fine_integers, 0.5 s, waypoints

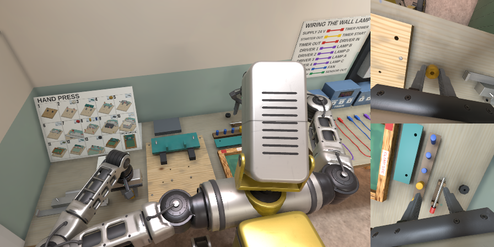R 558 -158 88, -7 14 -99, 86 51 1, 50. L 250 383 44, 0 0 -100, -3 100 0, 28. Base. Camera -216 229 814, 72 -10 -68, -17 -99 -3
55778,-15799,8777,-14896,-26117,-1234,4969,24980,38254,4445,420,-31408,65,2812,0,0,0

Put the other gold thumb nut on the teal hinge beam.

59560,-30812,5710,-12281,-28832,-111,4969,40479,30968,8703,160,-31409,43,1672,7,4,2
